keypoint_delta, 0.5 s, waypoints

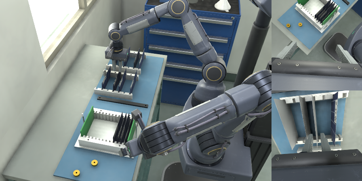R -92 945 1183, 0 100 -1, -97 0 23, 20. L 11 786 568, -23 85 48, 90 0 43, 110. Base. Camera 1058, 0 68 73, 100 0 0

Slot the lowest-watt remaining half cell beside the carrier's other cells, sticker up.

R501535499500499501500499501 L500500500 B500500500
